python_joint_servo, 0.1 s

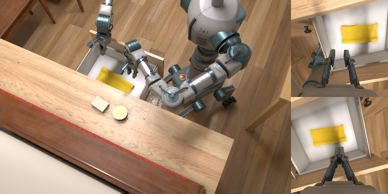R joints 100 56 -99 108 -101 69 -147, 550 -253 813, 27 9 -96, 35 -94 1, 0. L joints 90 8 -87 98 73 -96 110, 466 -54 808, 16 6 -99, 37 -93 0, 26. Torso joints 237. Base. Camera 659 594 2112, -14 -35 -93, -88 47 -5
right.servo_j([1.754, 0.972, -1.725, 1.878, -1.757, 1.207, -2.558])
right.gripper.move(0.000)
left.servo_j([1.578, 0.145, -1.523, 1.706, 1.275, -1.668, 1.919])
left.gripper.move(0.026)
torso.move(0.237)
base.move(0.000, 0.000, 0.000)

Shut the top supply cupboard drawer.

right.servo_j([1.786, 1.119, -1.699, 2.052, -1.787, 1.223, -2.484])
left.servo_j([1.619, 0.155, -1.466, 1.742, 1.346, -1.724, 1.906])
